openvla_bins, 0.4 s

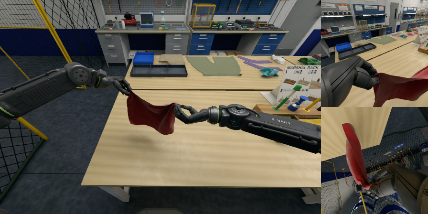R 71 -2 470, -71 -63 32, -68 74 -5, 0, tips 12 38 102, 17 46 105, 3 47 104, -10 42 102, -23 44 92. L -146 -64 538, 57 67 47, -23 68 -69, 0, tips 13 -38 102, 18 -48 104, 4 -48 104, -11 -44 102, -23 -46 91. Base. Head 0 45. Camera 637, 0 -71 -71

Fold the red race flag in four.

128 128 128 171 139 108 0 128 128 128 128 128 128 128 128 128 128 128 128 128 128 128 127 129 127 129 127 127 0 128 128 128 128 128 128 128 128 128 128 128 128 128 128 128 128 128 128 128 128
